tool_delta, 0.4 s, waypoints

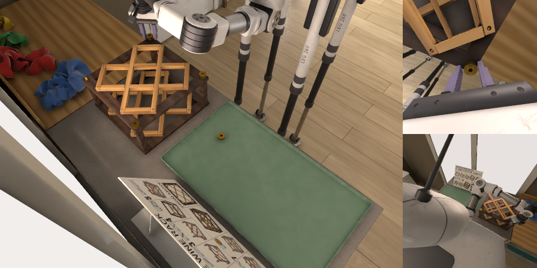R -238 758 968, 0 100 0, -99 0 13, 35. Base. Camera 934, -3 84 54, 100 4 0

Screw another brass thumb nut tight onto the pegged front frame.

R500500500500500498465
